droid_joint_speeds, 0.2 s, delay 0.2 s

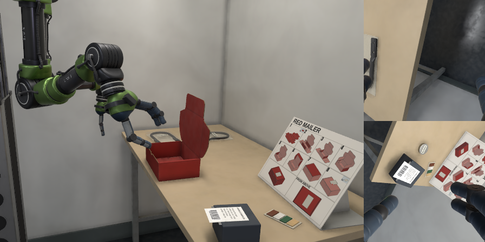R joints 54 -12 129 -4 -93 -82, 362 -490 320, 71 0 -70, 57 58 58, 65, tips 0 -42 145, 12 40 147, -12 41 147. L joints 30 -13 103 1 -104 -25, 377 340 128, 46 -7 -88, -88 -13 -45, 126, tips 0 75 146, 12 -74 146, -12 -74 146. Torso joints 829. Base. Camera 145 -1286 553, 34 91 -24, 94 -35 2

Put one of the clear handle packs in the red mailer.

[0.00, 0.00, 0.01, 0.00, 0.00, 0.00, 0.48, 0.000, 0.000, 0.000, 0.000, 0.000, 0.000, 0.000, 0.000, 0.000, 0.01, 0.00, 0.00, 0.00, 0.00, -0.01, 0.00, 0.000, 0.000, 0.000, 0.000, 0.000, 0.000, 0.000, 0.000, 0.000, 0.000, 0.264, 0.100, 0.00]
